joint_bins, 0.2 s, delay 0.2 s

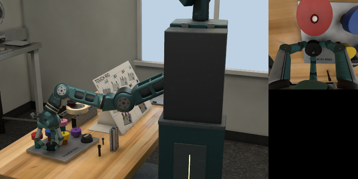R joints -99 56 48 24 -72 142, -58 607 47, 0 0 -100, 72 -70 0, 41, tips 0 -28 152, 25 14 152, -25 14 152. Torso joints 576. Base. Camera -1412 -120 780, 92 24 -31, 25 -97 -1

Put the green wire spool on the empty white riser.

128 128 127 128 128 128 104 128 124 128 131 130 128 125 130 128 128 128 128 128
